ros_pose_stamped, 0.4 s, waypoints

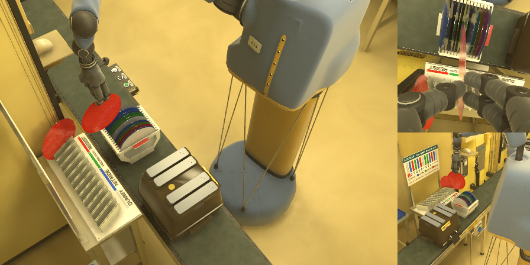R 663 -409 441, 3 7 -100, 4 100 7, 0, tips 0 -8 176, 15 9 177, -15 10 177. Base. Camera 1188 581 1811, -41 -36 -84, -68 73 2
pose: {position: {x: 0.6633, y: -0.4094, z: 0.4412}, orientation: {x: 0.023, y: 0.999, z: 0.037, w: 0.012}}
gripper: {position: 0.0000}
thumb: {thumb_x: 0.0000, thumb_y: -0.0083, thumb_z: 0.1758}
index: {index_x: 0.0152, index_y: 0.0092, index_z: 0.1774}
middle: {middle_x: -0.0152, middle_y: 0.0095, middle_z: 0.1772}
base: {forward: 0.0000, left: 0.0000, turn_left: 0.000}

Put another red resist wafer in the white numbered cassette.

pose: {position: {x: 0.5741, y: -0.3746, z: 0.4192}, orientation: {x: 0.086, y: 0.995, z: 0.043, w: 0.004}}
gripper: {position: 0.0001}
thumb: {thumb_x: 0.0000, thumb_y: 0.0070, thumb_z: 0.1680}
index: {index_x: 0.0152, index_y: -0.0032, index_z: 0.1720}
middle: {middle_x: -0.0152, middle_y: -0.0023, middle_z: 0.1719}
base: {forward: -0.0001, left: 0.0000, turn_left: 0.000}
